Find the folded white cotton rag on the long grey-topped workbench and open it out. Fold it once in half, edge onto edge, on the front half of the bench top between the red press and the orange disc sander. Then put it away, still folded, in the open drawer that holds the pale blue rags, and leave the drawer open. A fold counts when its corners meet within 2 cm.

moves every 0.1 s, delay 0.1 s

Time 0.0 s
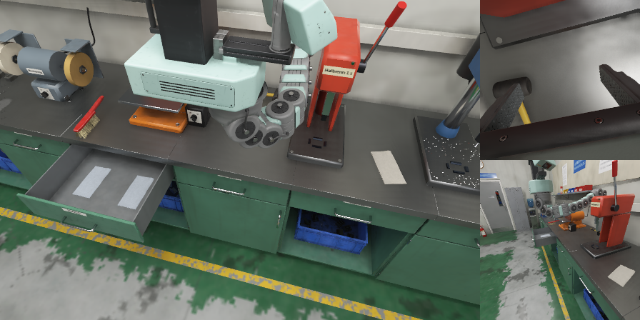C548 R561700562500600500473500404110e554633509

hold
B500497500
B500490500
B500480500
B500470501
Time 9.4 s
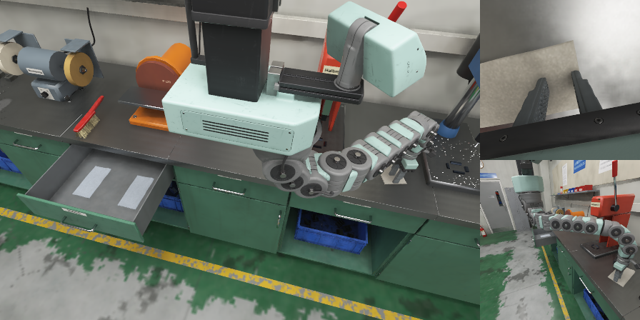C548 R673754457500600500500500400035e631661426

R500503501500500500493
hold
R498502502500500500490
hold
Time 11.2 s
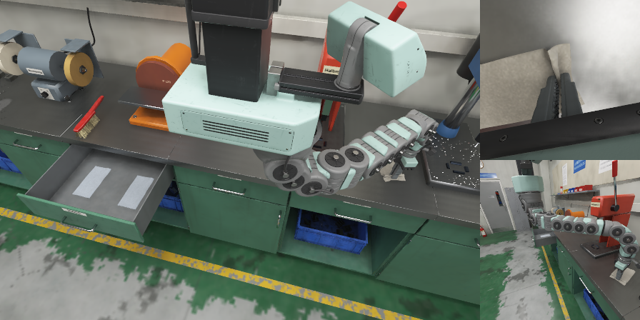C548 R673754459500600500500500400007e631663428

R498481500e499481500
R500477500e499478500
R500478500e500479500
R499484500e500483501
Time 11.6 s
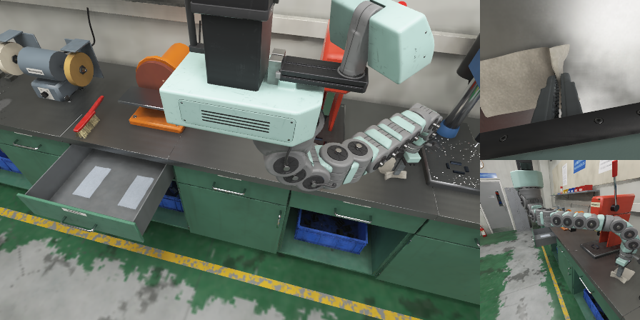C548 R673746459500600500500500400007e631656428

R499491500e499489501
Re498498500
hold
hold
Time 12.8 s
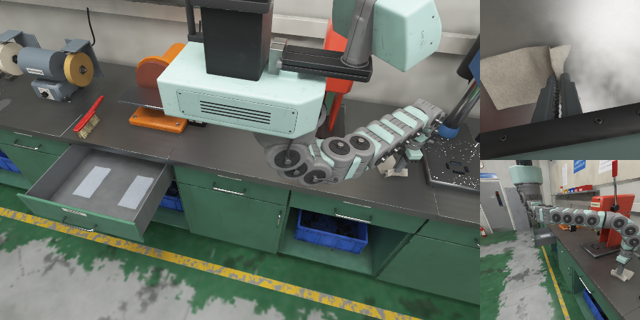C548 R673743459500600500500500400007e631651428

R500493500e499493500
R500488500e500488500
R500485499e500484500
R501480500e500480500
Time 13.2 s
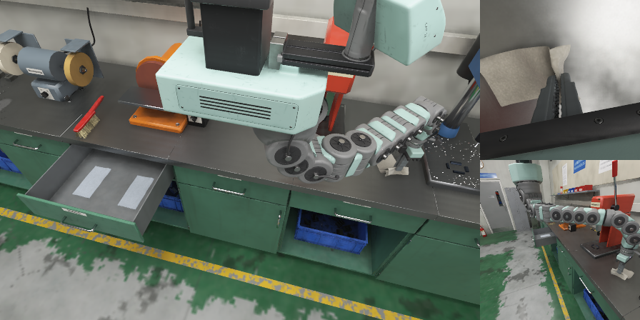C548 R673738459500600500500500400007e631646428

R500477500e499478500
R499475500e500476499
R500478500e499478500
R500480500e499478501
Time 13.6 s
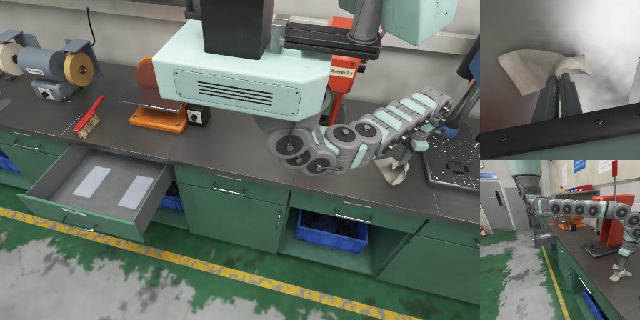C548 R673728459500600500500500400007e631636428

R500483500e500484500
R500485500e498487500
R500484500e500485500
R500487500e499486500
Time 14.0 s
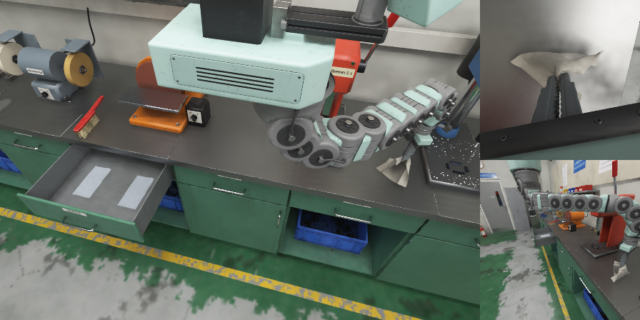C548 R673722459500600500500500400006e631631428

R499485499e499484500
R500480500e500480500
R501482500e499482500
R500484500e500485500
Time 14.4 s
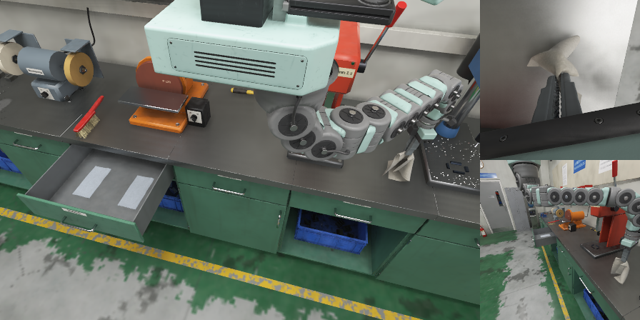C548 R673714459500600500500500400006e631624428

R499487500e499487500
R500483500e500484500
R500483500e500483500
R500484500e499483500
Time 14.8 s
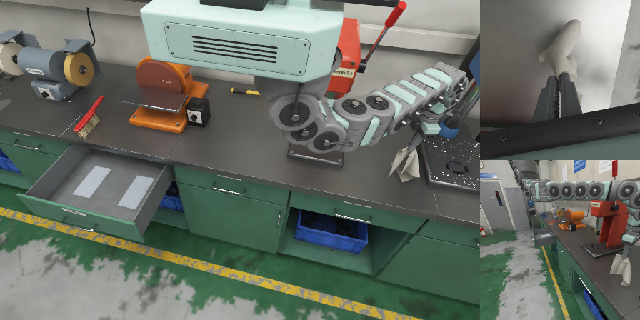C548 R673708459500600500500500400006e631617428

R500485500e499484501
R500483500e499482501
R500478500e499479500
R500477500e499477500
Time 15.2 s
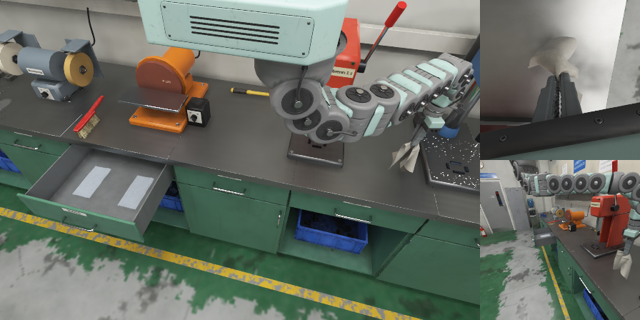C548 R673699459500600500500500400006e631607428

R500478500e500478500
R499479500e500478500
R500479500e499479500
R500480500e500481500
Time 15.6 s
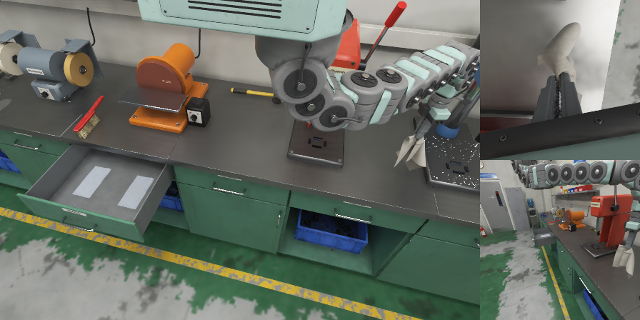C548 R673691459500600500500500400006e631600428

R500481500e500482500
R500483500e500483500
R500484500e500484500
R500487500e500486501
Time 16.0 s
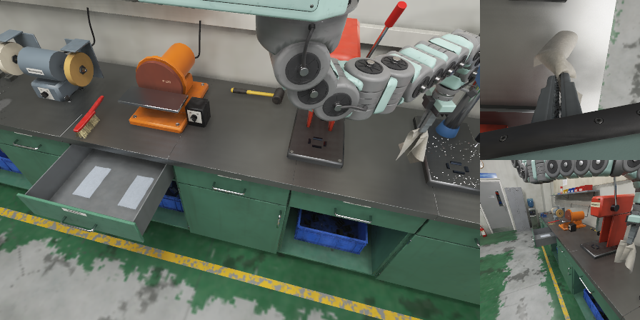C548 R673682459500600500500500400006e631591428

R500485500e500485501
R500484500e499483501
R500487500e500485501
R500492500e498492500
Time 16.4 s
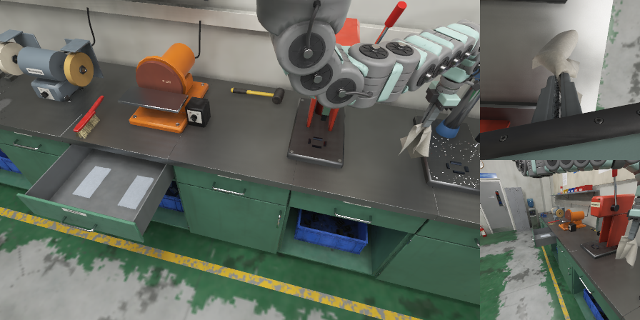C548 R673676459500600500500500400006e631584429

Re499495500
hold
hold
hold
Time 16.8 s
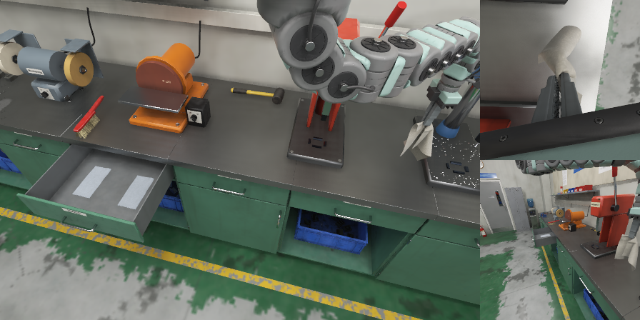C548 R673676459500600500500500400006e631583429

hold
hold
hold
hold
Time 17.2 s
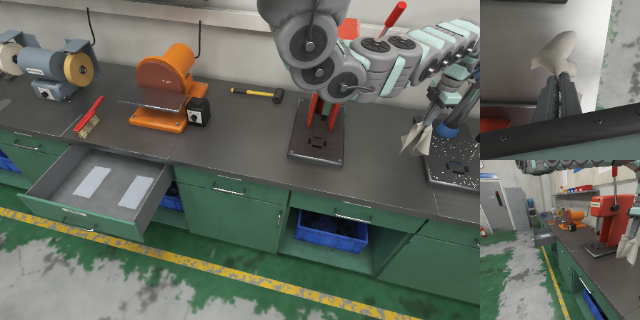C548 R673676459500600500500500400006e631583429

hold
hold
hold
hold
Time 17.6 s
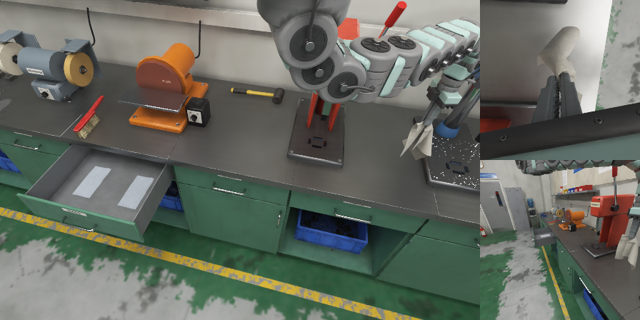C548 R673676459500600500500500400006e631583429

hold
hold
hold
hold
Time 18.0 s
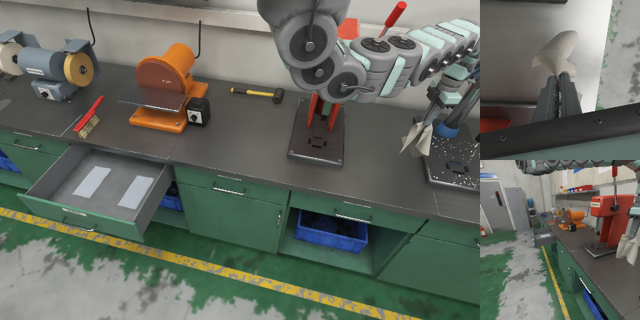C548 R673676459500600500500500400006e631583429

hold
hold
hold
hold
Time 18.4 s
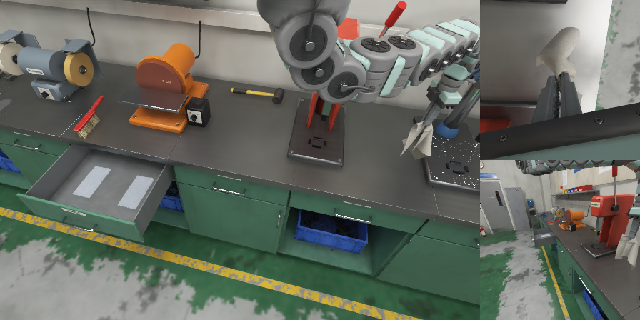C548 R673675459500600500500500400006e631583429

hold
hold
hold
hold
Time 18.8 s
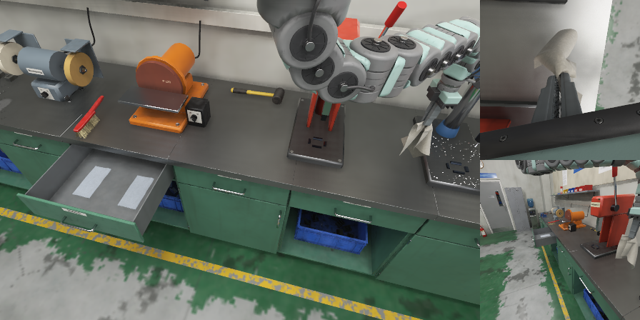C548 R673675459500600500500500400006e631583429

hold
hold
hold
hold
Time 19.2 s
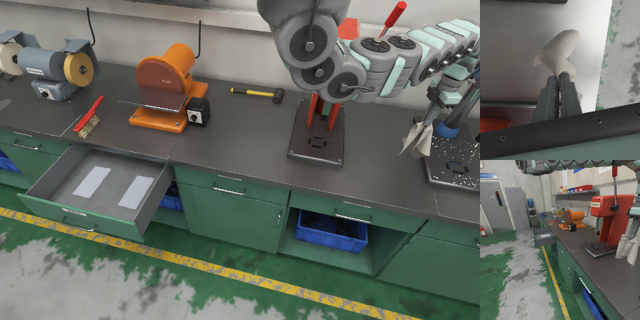C548 R673675459500600500500500400006e631583429

hold
hold
hold
hold
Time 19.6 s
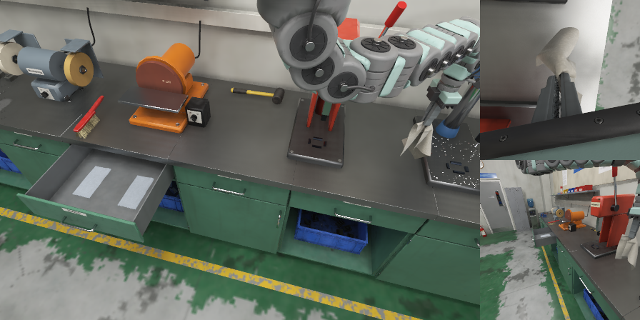C548 R673675459500600500500500400006e631583429

hold
hold
hold
hold
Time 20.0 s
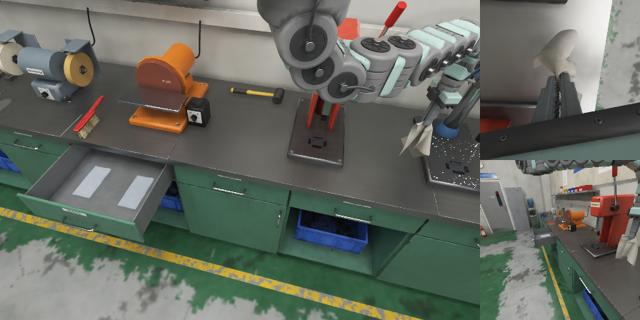C548 R673675459500600500500500400006e631583429

hold
hold
hold
hold
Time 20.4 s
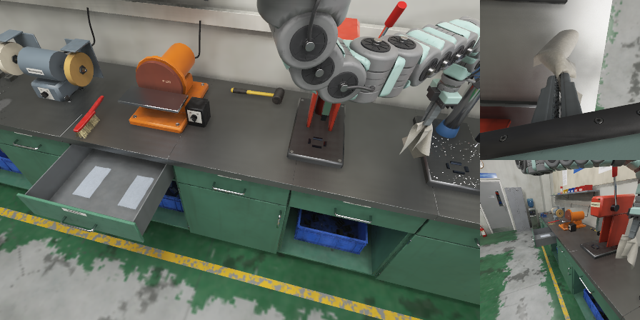C548 R673675459500600500500500400006e631583429

hold
hold
hold
hold
R501504482500489500500
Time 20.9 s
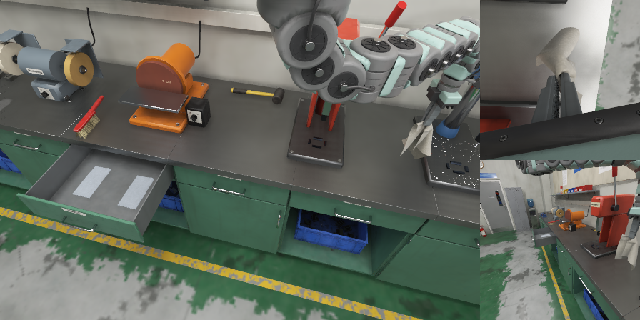C548 R673675459500600500500500400006e631583429

R501509463500479500500
R503510454500475500500
R504509455500474500500
R505509455500474500500
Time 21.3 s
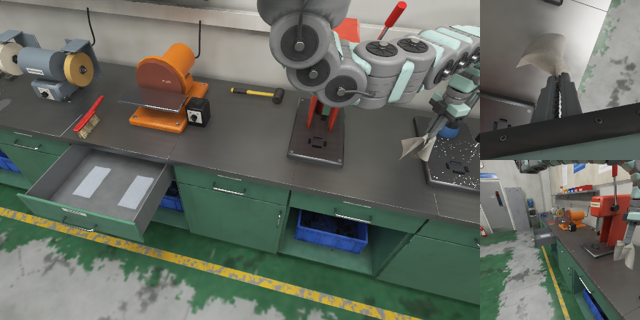C548 R674680442500600500534500406006e633580415

R503511455500475500500
R502512456500475500500
R503511457500475500500
R502510456500474500500
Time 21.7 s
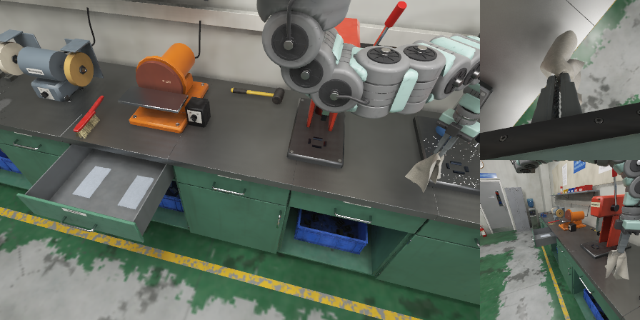C548 R675684425500600500563500422006e633581404

R500510455500474500500
R500510455500475500500
R500510457500475500500
R500509459500475500490
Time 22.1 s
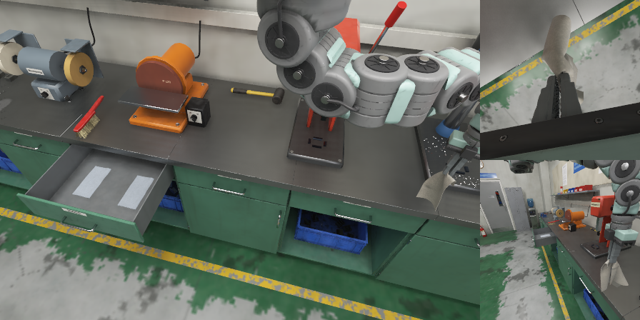C548 R675688406500600500587500451006e633583389

R499508461500474500500
R498507462499474500500
R497506461499474500500
R496506461500475500500
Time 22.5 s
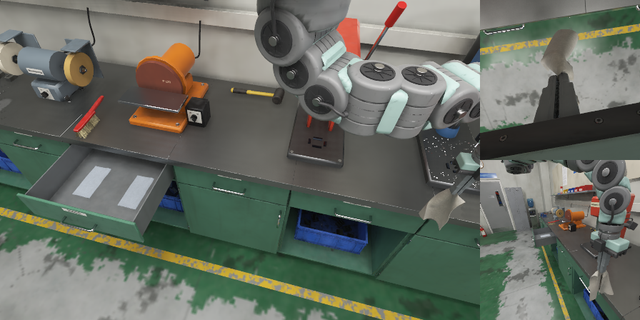C548 R675692390500600499599500487003e632585377

R495508460500475500500
R496508460500474500500
R497507459500474500500
R497506459500475500500
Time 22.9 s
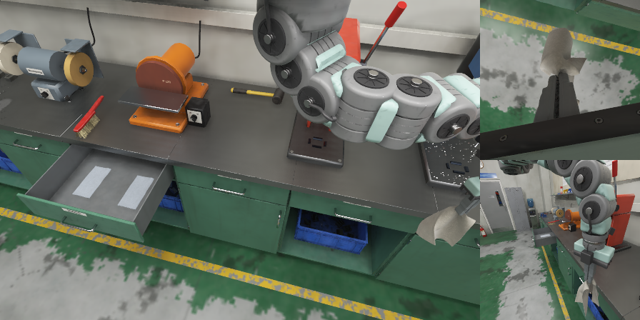C548 R673695373500600500597500525002e629588364

R497505462500476500500
R498503477500485500500
R499501492500494500500
hold
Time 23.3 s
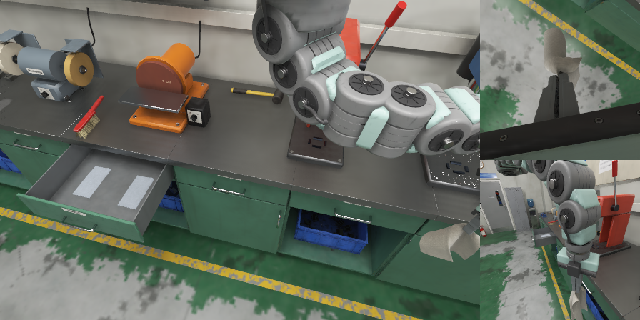C548 R672696360500600500586500550002e627590354

hold
hold
hold
hold
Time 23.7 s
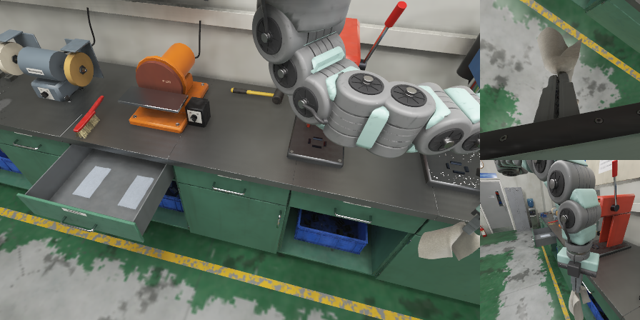C548 R672696360500600500586500550002e627590354

B497499503
B492498510
B486496520
B479495529
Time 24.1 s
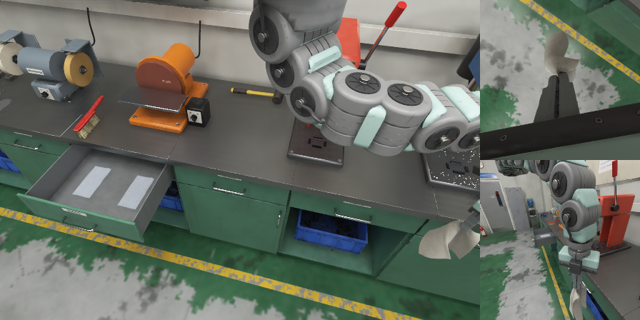C548 R669696365500600500585500553002e625590358

B473493538
B467491546
B462489553
B457488559
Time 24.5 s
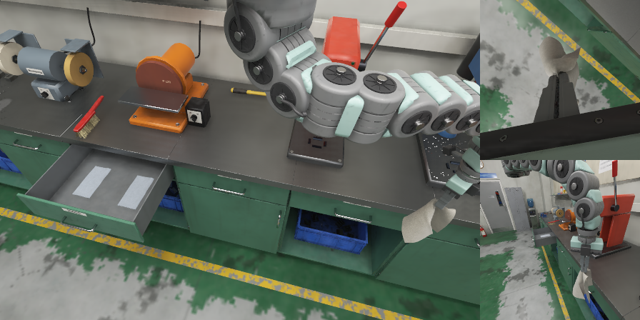C548 R659696385500600500578500563002e617590370

B453487565
B450486570
B447484574
B445483577
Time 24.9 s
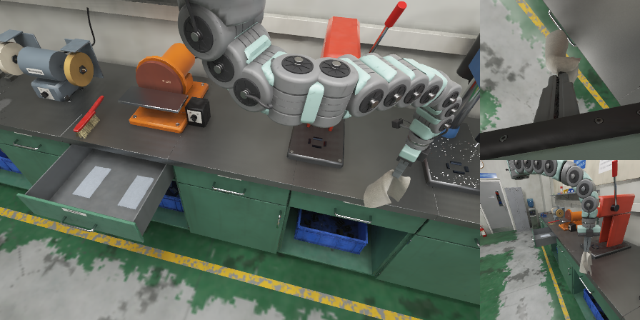C548 R633696418500600500563500577002e597590394

B445483578
B445483578
B445483578
B446484576
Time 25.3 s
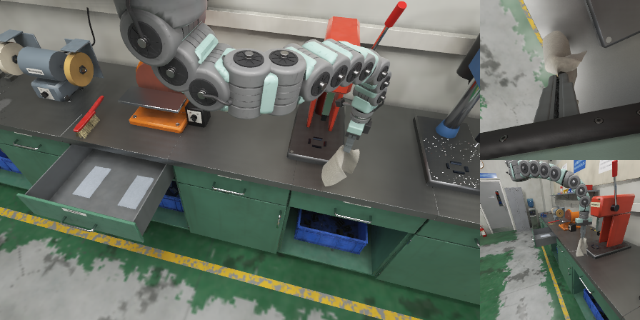C548 R591696451500600500540500592002e559590420

B448485573
B450486569
B454487564
B458488558
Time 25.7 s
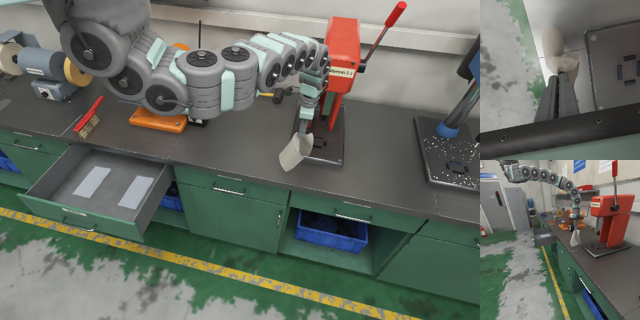C548 R557696467500600500521500598002e535590429

R501500500 B463489552
B469491544
B475493536
B480495527
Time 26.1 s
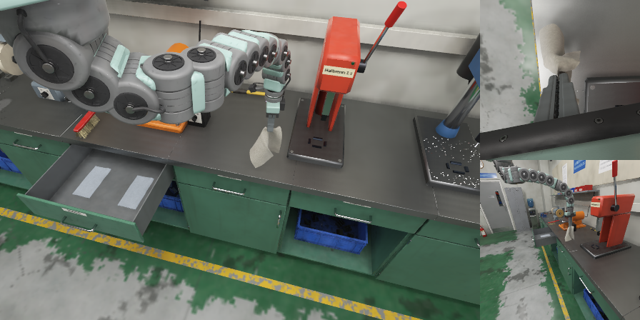C548 R528697474500600500506500600002e510590434

B486497518
B494499509
B502502502
B511506500
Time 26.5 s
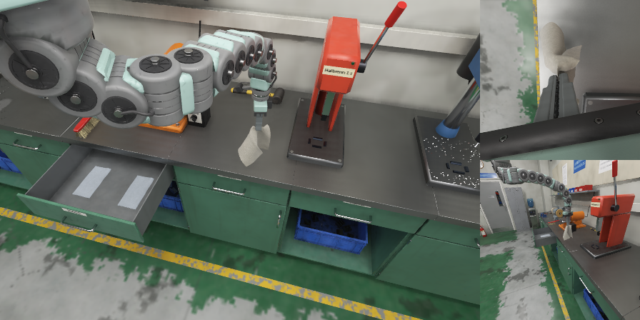C548 R519697476500600500501500600002e501590435

B520511500
B530515500
B538520500
B545524500
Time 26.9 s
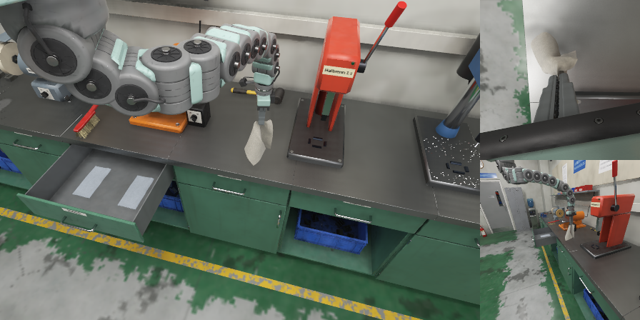C548 R523697487500600500501500600002e504590443

B550526500
B554528500
B556529500
B556530500
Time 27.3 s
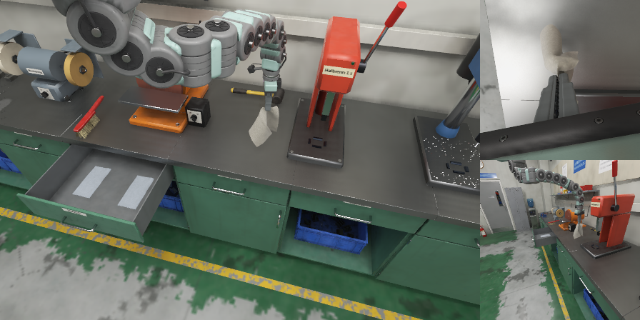C548 R532697512500600500501500600002e513590467

B555529500
B551526501
B545523501
B538520500
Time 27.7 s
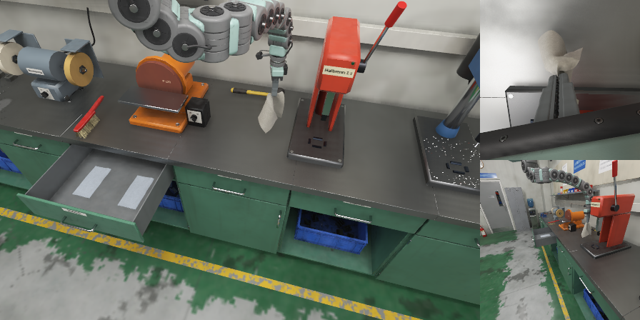C548 R541696537500600500501500600002e522590493

B531516500
B522511500
B512506500
hold
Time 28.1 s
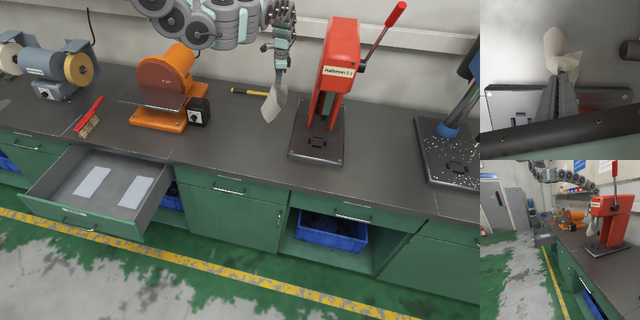C548 R545696551500600500501500600002e527590509

hold
hold
hold
hold
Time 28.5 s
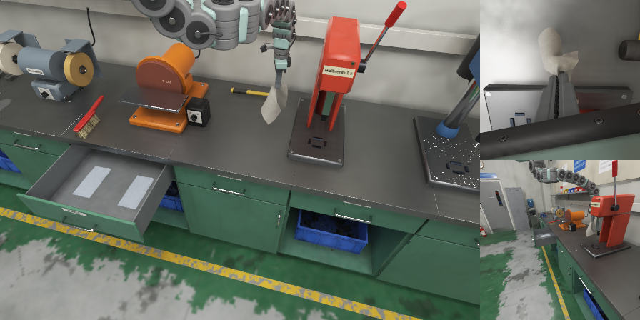C548 R545696551500600500501500600002e527590509

hold
hold
hold
hold
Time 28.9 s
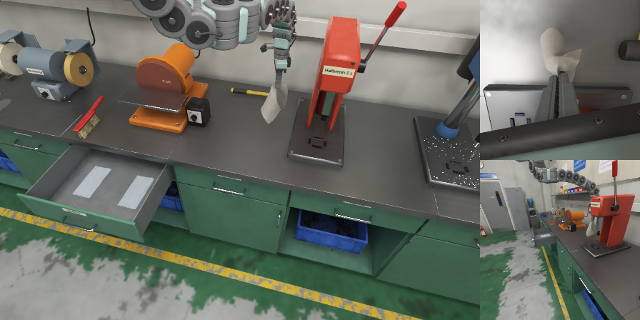C548 R545697551500600500501500600002e527590509

hold
hold
hold
hold
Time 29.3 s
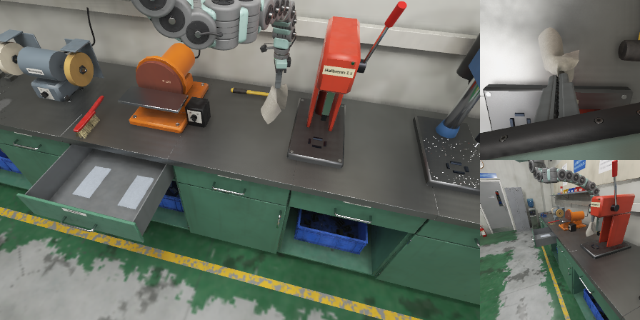C548 R545697551500600500501500600002e527590509

hold
hold
hold
hold
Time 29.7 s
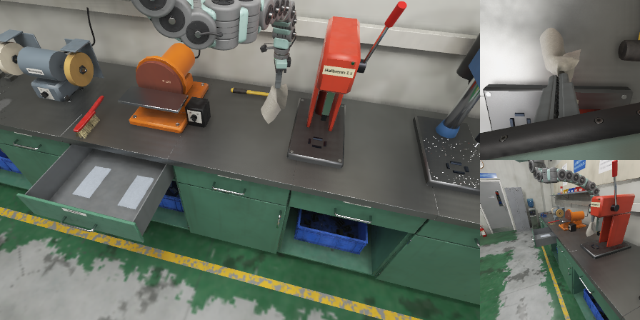C548 R545696551500600500501500600002e527590509

hold
hold
hold
hold
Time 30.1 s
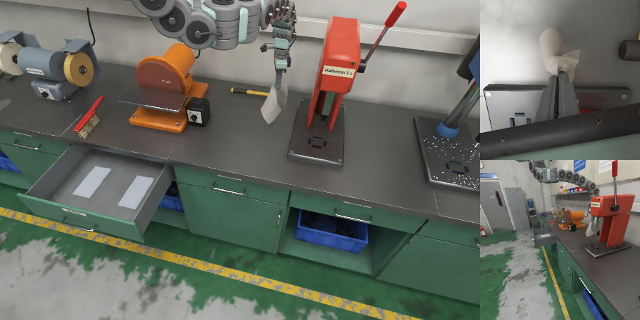C548 R545696551500600500501500600002e527590509

hold
hold
hold
Re500507495
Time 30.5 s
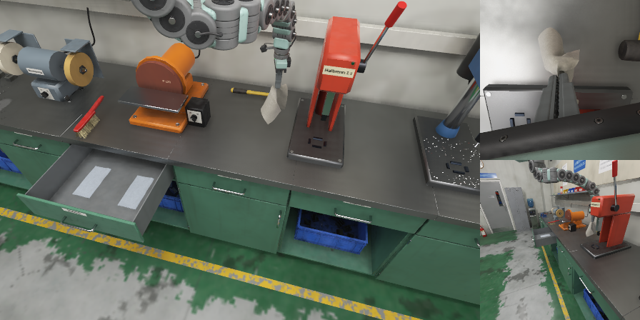C548 R545696551500600500501500600002e527590509

R500499500e498514491
Re496518489
Re496518491
Re493519492
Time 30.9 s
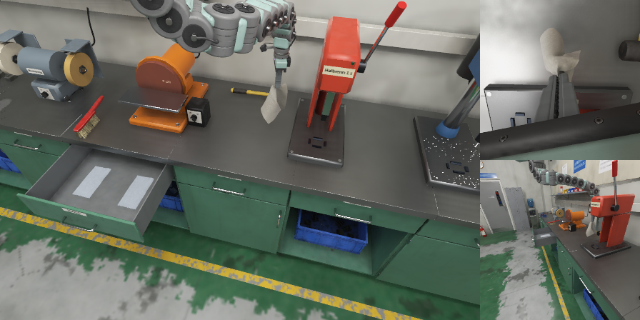C548 R545696551500600500501500600002e526595506

Re490520494
R500500501e488520497
Re487518499
Re486518502
